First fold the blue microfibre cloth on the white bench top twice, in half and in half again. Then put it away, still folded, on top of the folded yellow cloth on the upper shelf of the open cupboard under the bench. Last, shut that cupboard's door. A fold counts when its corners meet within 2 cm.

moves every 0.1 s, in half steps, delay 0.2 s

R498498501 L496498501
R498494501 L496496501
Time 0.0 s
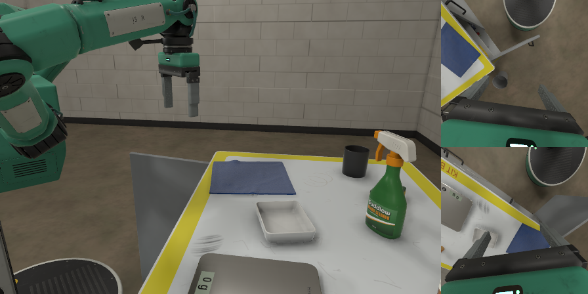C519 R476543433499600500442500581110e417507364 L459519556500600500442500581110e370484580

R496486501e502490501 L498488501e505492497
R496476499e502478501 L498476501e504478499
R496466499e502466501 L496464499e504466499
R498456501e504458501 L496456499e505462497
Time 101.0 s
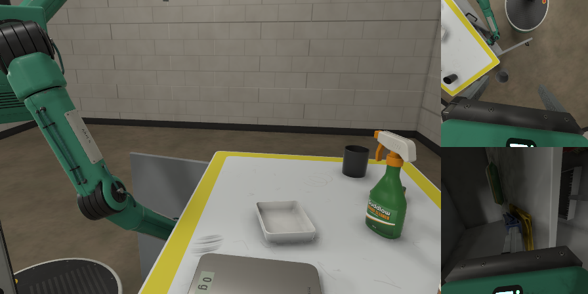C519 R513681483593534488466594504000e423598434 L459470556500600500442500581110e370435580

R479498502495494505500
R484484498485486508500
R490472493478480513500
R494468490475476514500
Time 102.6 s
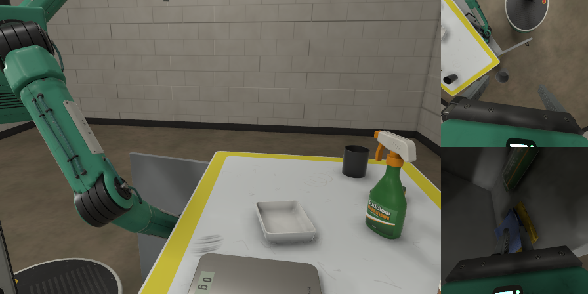C519 R517674477585551513471567432022e435585408 L459470556500600500442500581110e370435580

hold
hold
hold
Re493506502
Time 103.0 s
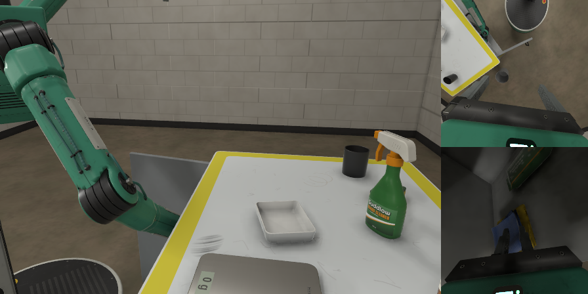C519 R519674476583553517477560424022e438582407 L459470556500600500442500581110e370435580

Re474518503
R498498501e459528505
R496498501498500499500e452532508
Re450534509
Re449534513
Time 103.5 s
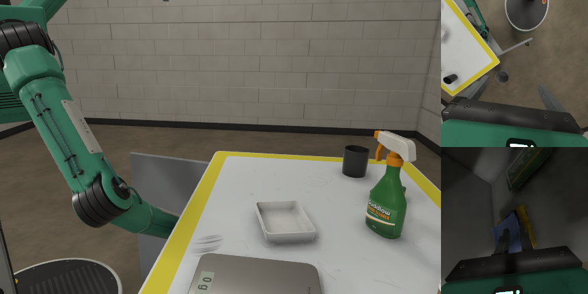C519 R519674476583553517477560424022e433585407 L459470556500600500442500581110e370435580

Re449532519
Re450530523
Re451530526
R498498501e452530530
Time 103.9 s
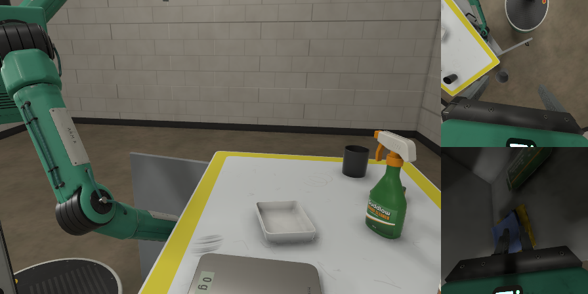C519 R519674476583553517477560423022e422592409 L459470556500600500442500581110e370435580

Re461524527
hold
hold
hold
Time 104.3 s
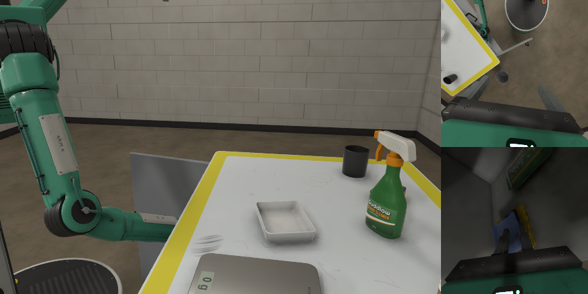C519 R519674476583553517477560423022e413598413 L459470556500600500442500581110e371435580

hold
hold
R515498498
R532502496
R545502496
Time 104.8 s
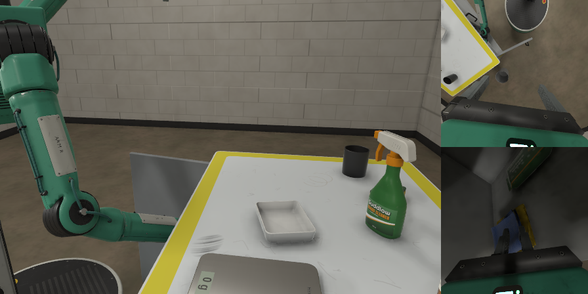C519 R519674476583553516477560423022e412598414 L459470556500600500442500581110e371435580

R545504496
R545504496502498501500
R542504497
R540502497500500500500
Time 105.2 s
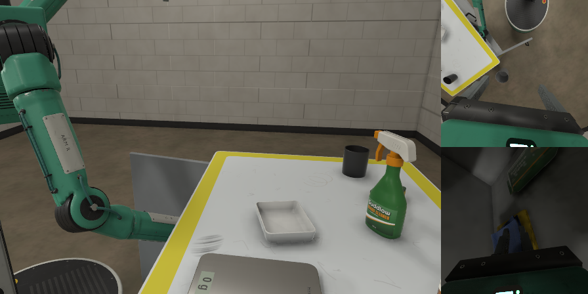C519 R527675476583553516477560423022e418598418 L459470556500600500442500581110e371435580

R534502497
R519500497
hold
hold
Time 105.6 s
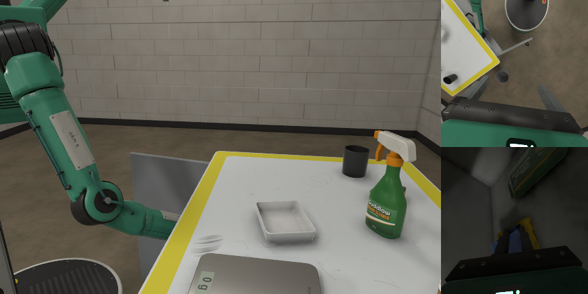C519 R536677475583553517478560423022e424596424 L459470556500600500442500581110e370435580

hold
hold
R500506500
R500514500
R499516502
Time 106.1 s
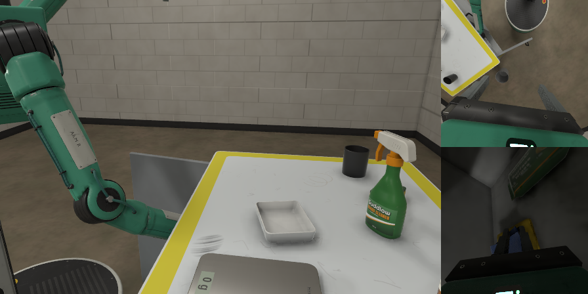C519 R537677475583553517478560423022e425596425 L459470556500600500442500581110e370435580

R499512504
R499506502
hold
hold
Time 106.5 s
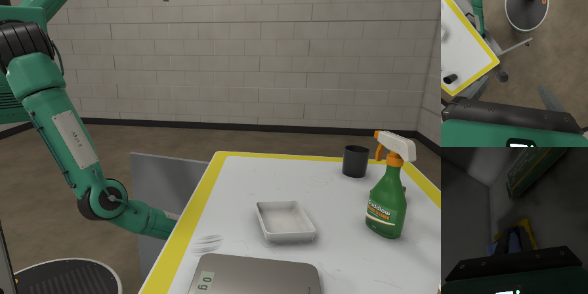C519 R538680475583553517478560423022e425597429 L459470556500600500442500581110e370435580

hold
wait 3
R498494499
hold
hold
